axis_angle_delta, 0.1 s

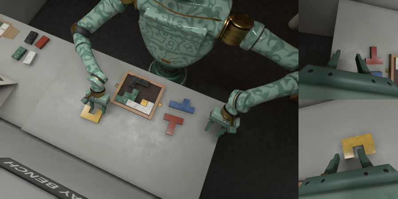R 550 -227 911, 51 2 -86, 6 -100 1, 55. L 439 339 1020, 49 -4 -87, -9 -100 0, 47. Base. Camera 649 105 1823, -28 -11 -96, -40 92 1

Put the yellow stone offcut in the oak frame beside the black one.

right position: 0.9 0.1 -2.0; rotation: 0.34 -0.67 -0.66 0.6
left position: 0.0 0.0 0.0
base: 0.0 0.0 0.0
